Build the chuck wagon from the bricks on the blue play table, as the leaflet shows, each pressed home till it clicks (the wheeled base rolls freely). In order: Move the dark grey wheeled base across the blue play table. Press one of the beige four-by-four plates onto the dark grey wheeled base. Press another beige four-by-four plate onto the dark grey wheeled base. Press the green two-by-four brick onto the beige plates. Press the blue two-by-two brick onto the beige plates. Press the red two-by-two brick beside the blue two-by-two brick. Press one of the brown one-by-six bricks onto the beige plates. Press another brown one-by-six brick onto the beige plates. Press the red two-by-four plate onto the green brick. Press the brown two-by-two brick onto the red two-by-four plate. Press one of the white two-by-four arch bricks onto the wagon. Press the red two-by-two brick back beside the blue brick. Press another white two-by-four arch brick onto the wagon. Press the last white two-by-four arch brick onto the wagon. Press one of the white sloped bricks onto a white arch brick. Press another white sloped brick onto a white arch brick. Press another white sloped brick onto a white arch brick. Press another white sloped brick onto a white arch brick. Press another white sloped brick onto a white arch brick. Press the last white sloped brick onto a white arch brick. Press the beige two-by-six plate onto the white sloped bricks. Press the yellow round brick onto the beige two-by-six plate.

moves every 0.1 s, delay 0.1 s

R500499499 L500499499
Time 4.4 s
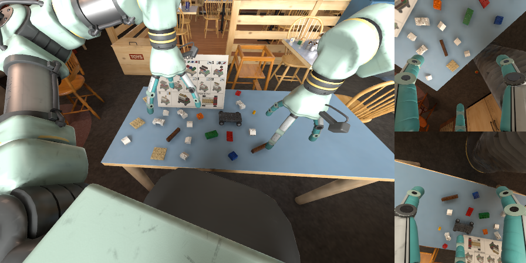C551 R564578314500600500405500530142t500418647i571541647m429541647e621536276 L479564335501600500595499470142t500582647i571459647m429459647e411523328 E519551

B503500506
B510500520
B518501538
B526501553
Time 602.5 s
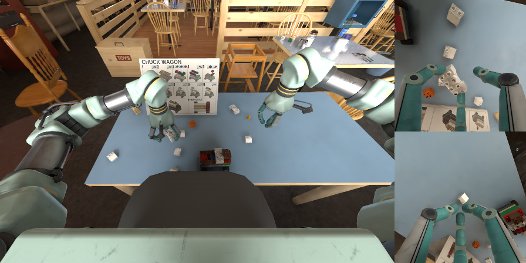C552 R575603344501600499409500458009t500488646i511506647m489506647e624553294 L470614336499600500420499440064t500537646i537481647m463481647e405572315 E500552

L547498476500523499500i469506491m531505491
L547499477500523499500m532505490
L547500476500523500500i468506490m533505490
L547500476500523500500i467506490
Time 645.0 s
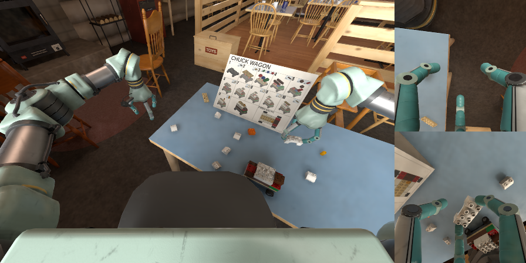C552 R602612331500600499481499402064t500464645i538518646m463518646e639555272 L438615371499600500400499491087t500552646i545474646m455474646e400560311 E500552

R463499484500476500500
R463498485500475500500
R464498485500475500500
R464498486500475500500
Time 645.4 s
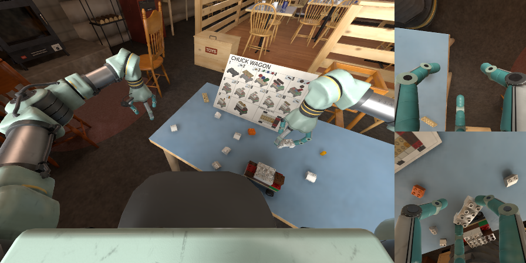C552 R590612327500600499507499400064t500464645i538518646m463518646e637555275 L438615371499600500400499491087t500552646i545474646m455474646e400560311 E500552

R465499485500475500500
R464499484500475500500
R464500483499476500500
R464499481499476500500
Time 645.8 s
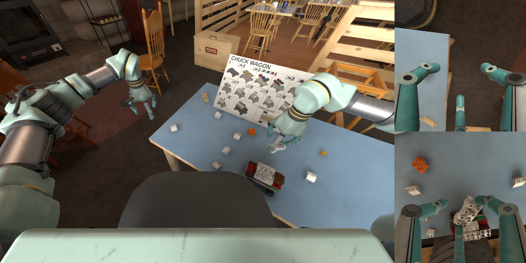C552 R579612322501600499534499406064t500464645i538518646m463518646e635555280 L438615371499600500400499491087t500552646i545474646m455474646e400560311 E500552

R465499480499476500500
R466499479500475501500
R467499478500475501500
R468499478500475500500e484497521
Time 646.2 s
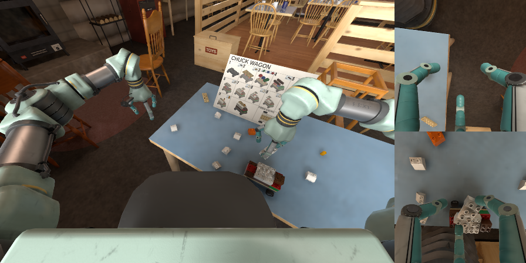C552 R569612317501600499557498418064t500464645i538518646m463518646e631555286 L438615371499600500400499491087t500552646i545474646m455474646e400560311 E500552

R468499478500475500500 Le503502502
R467500478500476500500e479497525
R468503478500477500500
R473507482500482500500
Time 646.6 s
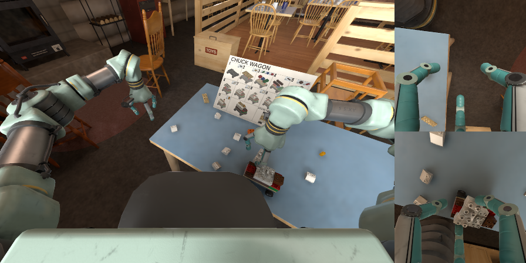C552 R559614310502600499577498436064t500464645i538518646m463518646e625556293 L438617371499600500400499491087t500552646i545474646m455474646e400561311 E500552

R480513486
R489517490
R495515495
R498511497
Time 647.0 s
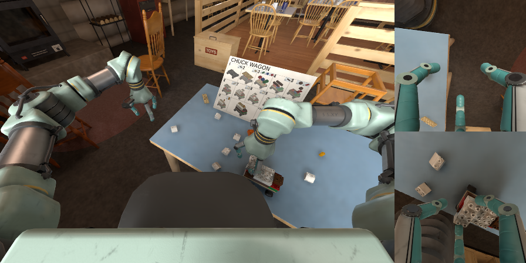C552 R551619308502600500586498449064t500464645i538518646m463518646e619559301 L437618373499600500400499491087t500552646i545474646m455474646e399563313 E500552

hold
hold
hold
hold
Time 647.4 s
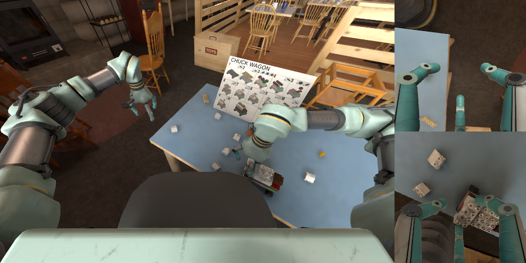C552 R550622307502600499586498449064t500464645i538518646m463518646e618561301 L437618373499600500400499491087t500552646i545474646m455474646e399562313 E500552

hold
hold
R501499499
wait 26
R502500498
R503501497
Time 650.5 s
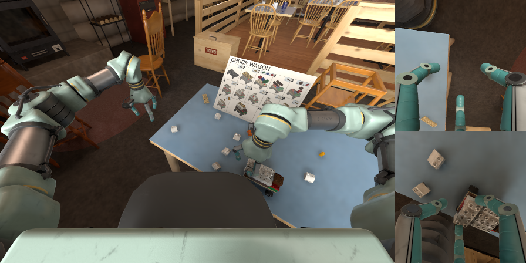C552 R550622307502600499586498449064t500464645i538518646m463518646e619561301 L437618373499600500400499491087t500552646i545474646m455474646e399563313 E500552

R504502496
R504503496
R503503497500499500500
R502502497
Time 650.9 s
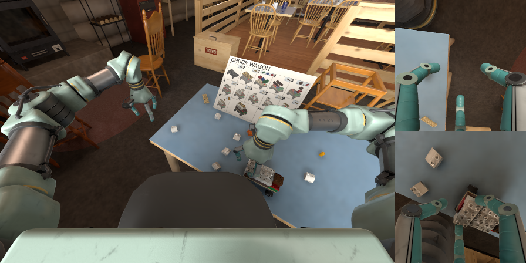C552 R551623306502600499586498449064t500464645i538518646m463518646e620562300 L437618373499600500400499491087t500552646i545474646m455474646e399563313 E500552

R501501498
hold
hold
hold
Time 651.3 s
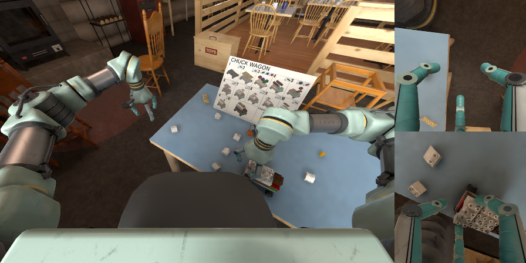C552 R552624306502600499586498450064t500464645i538518646m463518646e620562299 L437618373499600500400499491087t500552646i545474646m455474646e399563313 E500552

hold
hold
hold
R500499499
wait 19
R501499498500501500500
hold
hold
R500500499
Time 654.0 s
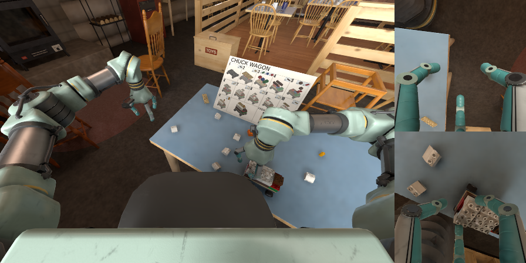C552 R552624306502600499586498449064t500464645i538518646m463518646e621562299 L437618373499600500400499491087t500552646i545474646m455474646e399563313 E500552

hold
R500501499
hold
R500500499
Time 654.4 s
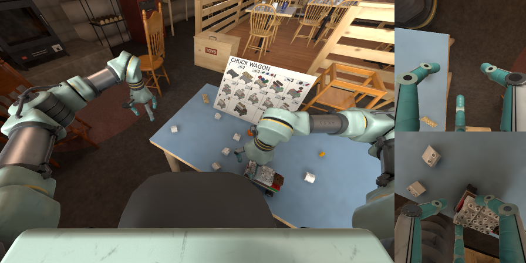C552 R552624306502600499586498449064t500464645i538518646m463518646e621562299 L437618373499600500400499491087t500552646i545474646m455474646e399563313 E500552

R500500499
R499500499
R499500499
R499500499
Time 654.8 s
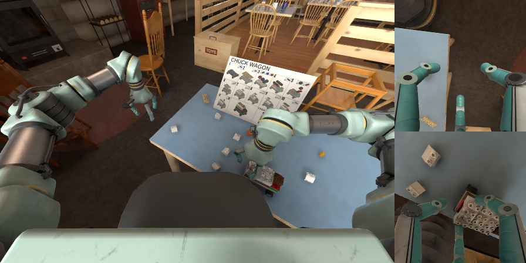C552 R552625306502600499586498449064t500464645i538518646m463518646e621563299 L437618373499600500400499491087t500552646i545474646m455474646e399563313 E500552

hold
R500500499
R500501499
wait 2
R500499499
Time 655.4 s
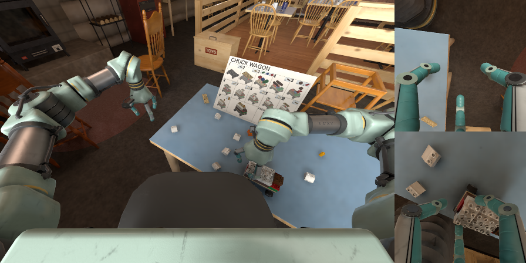C552 R552625306502600499586498449064t500464645i538518646m463518646e620563299 L437618373499600500400499491087t500552646i545474646m455474646e399563313 E500552

hold
hold
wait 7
R499500499t500502500i488497498m511497498
R499502499t500508498i481493495m519492495
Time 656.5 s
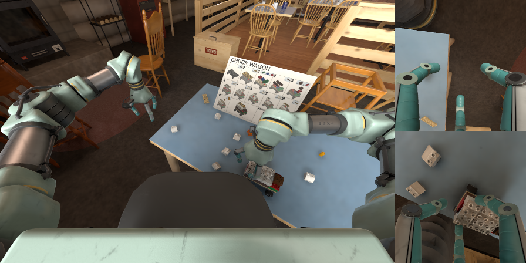C552 R552625306502600499586498449063t500464645i538518646m463518646e620563299 L437618373499600500400499491087t500552646i545474646m455474646e399563313 E500552

R499503499t500511497i476490493m523490493
R500504499t500508498i477492494m522492494
R500504499t500492503i496502501m503502501
R500504499i495504502m505506502
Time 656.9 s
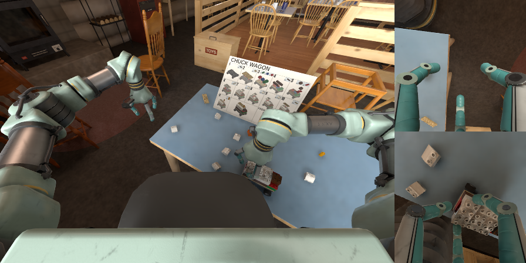C552 R552625306502600499586498449053t500474643i537512645m464513645e620563299 L437618373499600500400499491087t500552646i545474646m455474646e399563313 E500552

R500505499i494505502m506507502
R500505500i492503501m507503501
R500504500i490503500m508502500
R500504500i488503499m510501499
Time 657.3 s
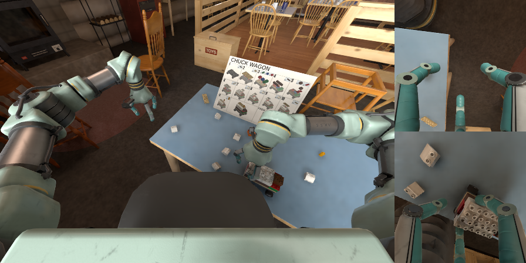C552 R552627306502600499586498449065t500464647i538518648m463520648e620564299 L437618373499600500400499491087t500552646i545474646m455474646e399563313 E500552

R500504499i488502498
R500504499i487501498m512499498
R500505499i486500498m513497498
R500505499i485499498m514497498
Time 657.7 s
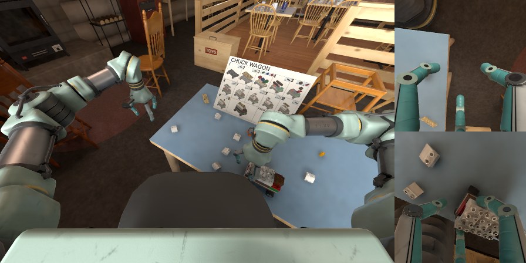C552 R552628306502600499586498449066t500463647i537521647m463522648e620564299 L437618373499600500400499491087t500552646i545474646m455474646e399563313 E500552

R500505499i484499497m515496497
Ri483498497m515495497
Rm516495497
Ri482498497m517495497
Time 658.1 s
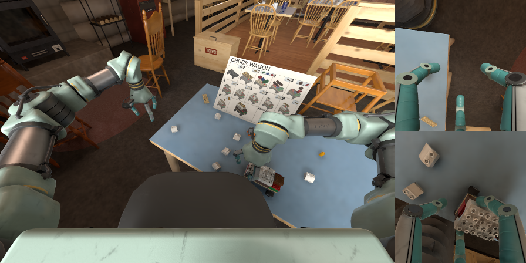C552 R552628306502600499586498449065t500463647i537521647m463521647e620565299 L437618373499600500400499491087t500552646i545474646m455474646e399563313 E500552

Ri481497496m519495496
Ri480497496
Rm520494496
Ri479497496m521495496
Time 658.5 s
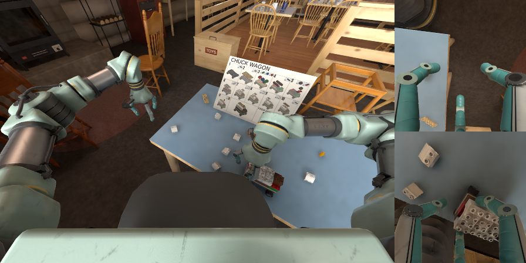C552 R552628306502600499586498449064t500463647i537520647m463520647e620565299 L437618373499600500400499491087t500552646i545474646m455474646e399563313 E500552

Ri478497496m522494496
Ri477497495m523494495
Ri476497495m524494495
Ri475497495m525494494
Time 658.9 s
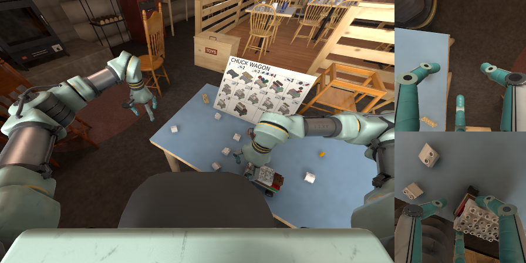C552 R552628306502600499586498449064t500463647i537519647m463519647e620565299 L437618373499600500400499491087t500552646i545474646m455474646e399563313 E500552

R500499499500500500500i474496495
Ri474496494m526494494
Ri473496494m527494494
Ri472496493m528494493
R500499499m529494493
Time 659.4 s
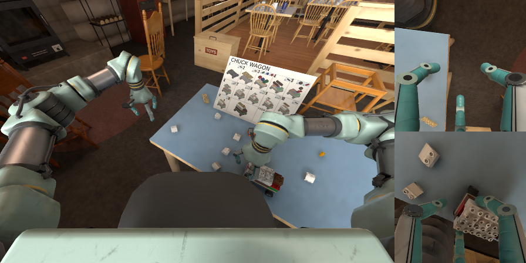C552 R552628306502600499586497450064t500463647i536519647m463519647e620564299 L437618373499600500400499491087t500552646i545474646m455474646e399563313 E500552

Ri471496493m530493492
Ri470496492
Rm531493491
Ri469495491m532493491
R500499499i468495491m533493490
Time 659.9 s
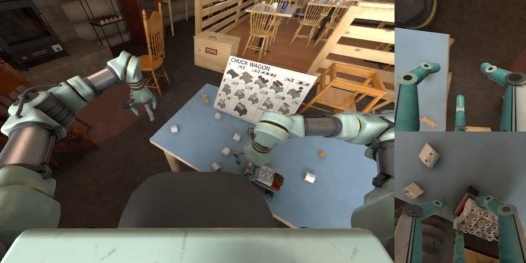C552 R552628306502600499586498450064t500463647i536519647m463519647e620564299 L437618373499600500400499491087t500552646i545474646m455474646e399563313 E500552

Ri467495491
Ri466495490m534493489
Rm535493489
Rt500492500i472499492m529497491
Rt500486500i477503494m524500493
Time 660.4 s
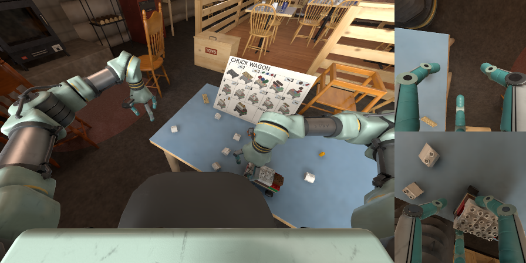C552 R552628306502600499586498449064t500463647i536519647m463519647e620564299 L437618373499600500400499491087t500552646i545474646m455474646e399563313 E500552

Ri478504494m523501494
Rt500494500i479503494m522501494
Ri480502494m520500494
Ri481501495m519499495
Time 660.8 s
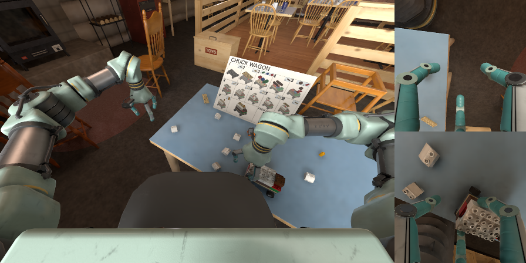C552 R552628306502600499586498449076t500450647i537525647m463524647e620564299 L437618373499600500400499491087t500552646i545474646m455474646e399562313 E500552

Ri482500496m518498495
Ri483500496m517498496
Ri484499497m515498496
Ri485499497m514498497
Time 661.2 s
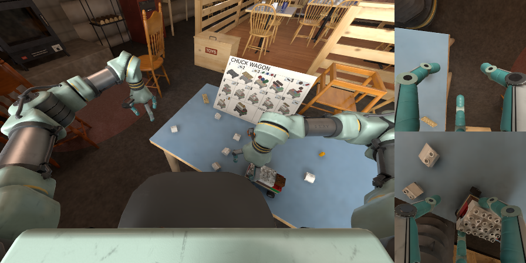C552 R552628306502600499586498449078t500450647i538526646m463526646e620565299 L437618373499600500400499491087t500552646i545474646m455474646e399562313 E500552

Ri486499497m513498497
Ri487499498m512498498
Ri488499498m511498498
Ri489499499m510498499
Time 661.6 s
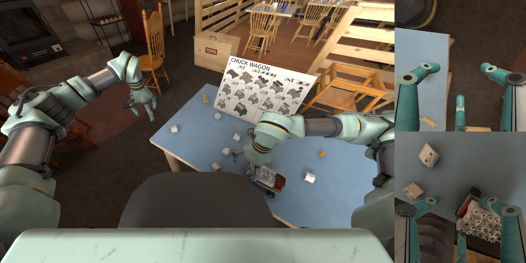C552 R552628306502600499586498449078t500450647i537526646m463526646e620565299 L437618373499600500400499491087t500552646i545474646m455474646e399562313 E500552

Ri490499499m509497499
Ri491499499m508497499
Ri493498499m507497499
Ri494498499m506497499
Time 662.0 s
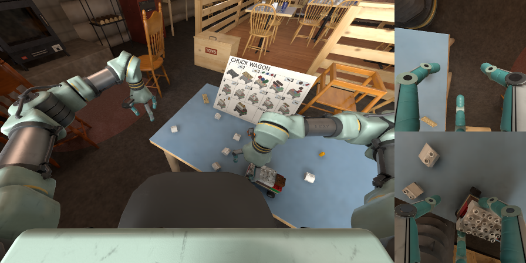C552 R552628306502600499586498449078t500450647i538526646m462526646e620565299 L437618373499600500400499491087t500552646i545474646m455474646e399562313 E500552

Ri495498500m505497500
Ri496498500m504497500
Ri497499500m503498500
Ri498499500m502499500
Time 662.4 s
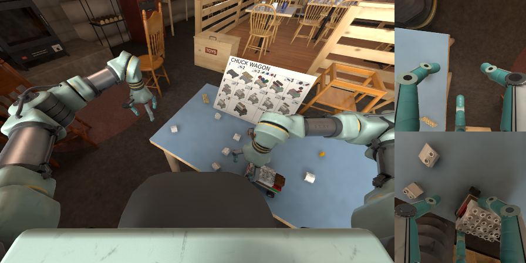C552 R552628306502600499586498449077t500450647i538524646m462524646e620565299 L437618373499600500400499491087t500552646i545474646m455474646e399563313 E500552

Ri499500500m501499500
Ri499500500m500499500
Ri500501500m499500500
Ri501501500m499500500
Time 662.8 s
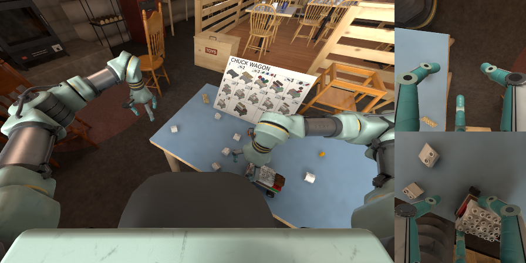C552 R552628306502600499586498449078t500450647i539524646m461523646e620565299 L437618373499600500400499491087t500552646i545474646m455474646e399563313 E500552

Ri502501500m498501500
Ri502501500m497501500
Ri503501500m497501500
Ri503500500m497501500
hold
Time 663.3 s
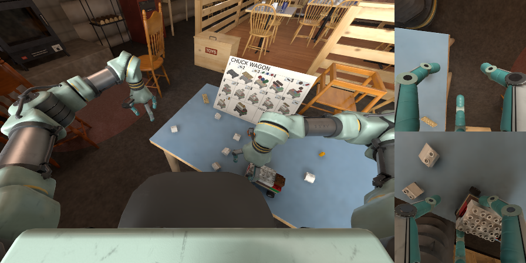C552 R552628306502600499586498449082t500450647i542525646m458524646e620564299 L437618373499600500400499491087t500552646i545474646m455474646e399563313 E500552

hold
R500495499
R500491498
R500485498
R500482498
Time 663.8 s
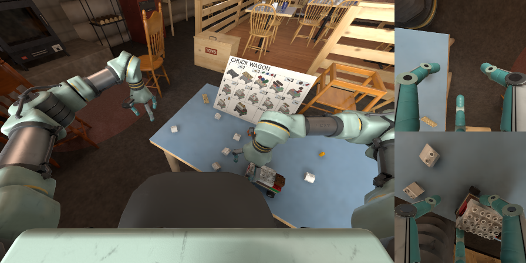C552 R552627306502600499586498449084t500450647i543525646m457525646e620564299 L437618373499600500400499491087t500552646i545474646m455474646e399562313 E500552

R500480499
R500481498
R500485499
hold
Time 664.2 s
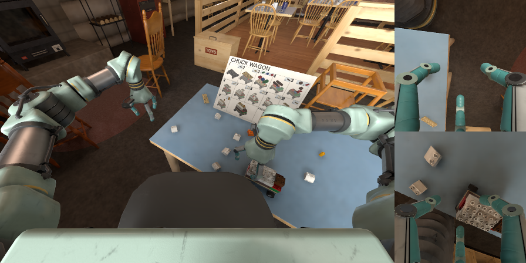C552 R552621306502600499586498449084t500450647i543525646m457525646e620561299 L437618373499600500400499491087t500552646i545474646m455474646e399563313 E500552

hold
hold
hold
R500502499500500501500
R500505499
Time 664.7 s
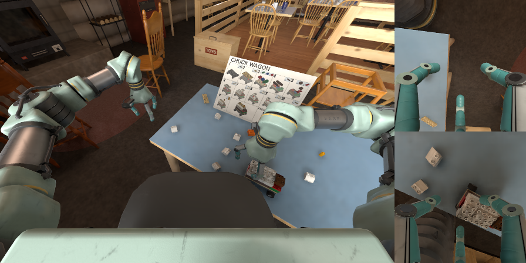C552 R552620306502600499586498449084t500450647i543525646m457525646e620560299 L437618373499600500400499491087t500552646i545474646m455474646e399563313 E500552

R500508500501500501500
R500508500501500501500
R500509500501500501500
R500508499
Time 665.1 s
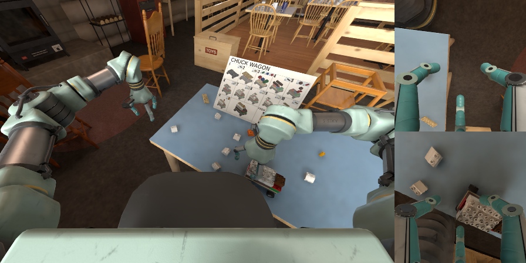C552 R552622306501600500586499449084t500450647i543525646m457525646e621561299 L437618373499600500400499491087t500552646i545474646m455474646e399563313 E500552

R500506499501499501500
hold
hold
R500499499500500500500
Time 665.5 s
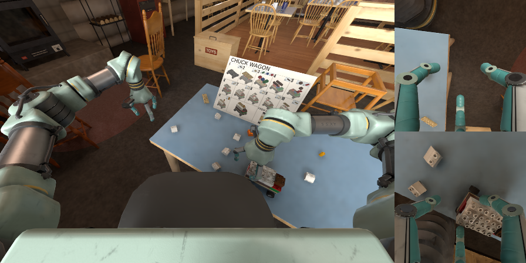C552 R552624306500600500587500450084t500450647i543525646m457525646e621563298 L437618373499600500400499491087t500552646i545474646m455474646e399563313 E500552

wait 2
R500494499
R500490499
R500487499
R500486499
